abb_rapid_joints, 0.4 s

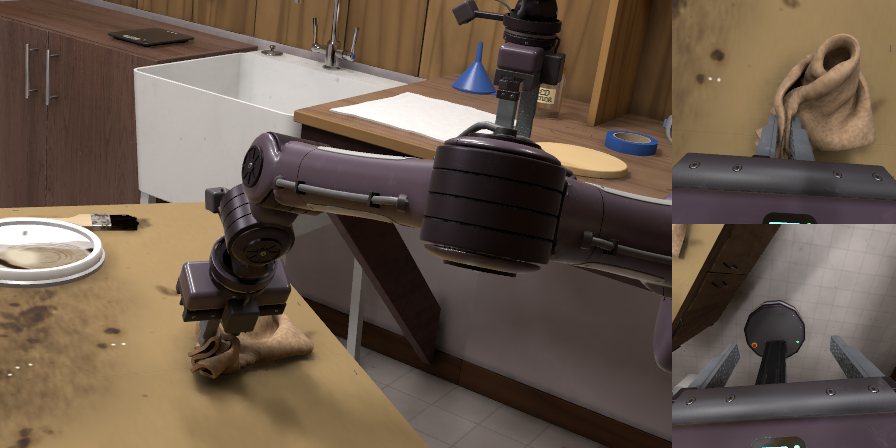R joints 153 31 -110 115 -84 54 167, 359 -109 1165, 0 0 -100, 0 -100 0, 110. L joints 115 53 -124 98 -44 13 94, 593 205 948, 35 -36 -87, -71 -70 0, 13. Torso joints 684. Camera 105 1173 1492, 33 -88 -34, -92 -38 11
T_ROB_R: MoveAbsJ [153.2,31.0,-109.6,114.6,-83.8,54.3,167.0], vmax, fine, tool0;
T_ROB_R: g_MoveTo 110.0;
T_ROB_L: MoveAbsJ [115.5,52.7,-123.5,98.0,-44.3,12.8,94.5], vmax, fine, tool0;
T_ROB_L: g_MoveTo 13.2;
Set_torso [684.4];

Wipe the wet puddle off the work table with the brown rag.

T_ROB_R: MoveAbsJ [153.2,31.0,-109.6,114.6,-83.8,54.3,166.9], vmax, fine, tool0;
T_ROB_L: MoveAbsJ [112.6,46.8,-121.9,91.3,-43.4,14.2,95.2], vmax, fine, tool0;
T_ROB_L: g_MoveTo 6.8;
